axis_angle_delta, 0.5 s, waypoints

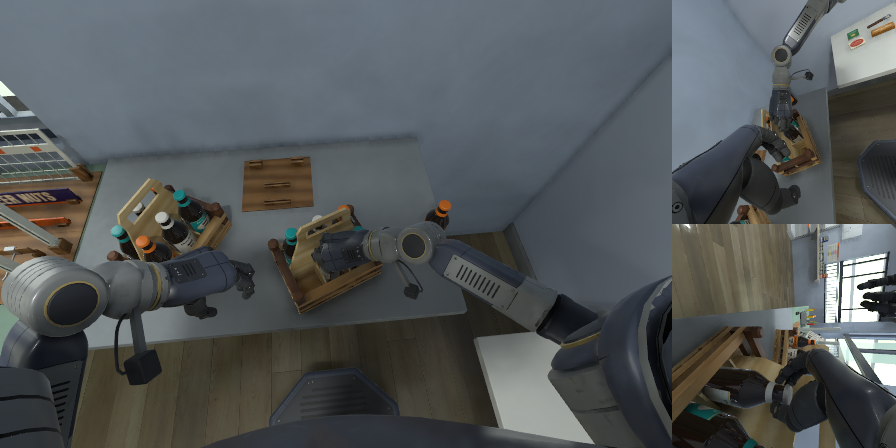R 417 -27 189, 64 23 -74, -35 94 0, 19, tips 16 29 124, 25 65 126, 7 61 125, -10 43 56, -22 42 51. L 273 152 333, -1 0 -100, -53 85 0, 42, tips 15 -18 124, 24 -75 125, 6 -75 125, -10 -41 66, -21 -40 60. Base. Head -6 60. Camera 99 -7 855, 49 -5 -87, -10 -99 0

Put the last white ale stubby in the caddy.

right position: 0.0 0.0 0.0; gripper: 2.7; thumb: 0.0 -0.5 0.0; index: 0.0 0.5 0.0; middle: 0.0 0.5 0.0; ring: 0.0 0.0 0.0; little: 0.0 0.0 0.0
left position: 0.0 0.0 0.0; gripper: 4.2; thumb: 0.0 0.0 0.0; index: 0.0 0.0 0.0; middle: 0.0 0.0 0.0; ring: 0.0 0.0 -0.1; little: 0.0 0.0 0.0
base: 0.0 0.0 0.0
head: -0.1 0.0
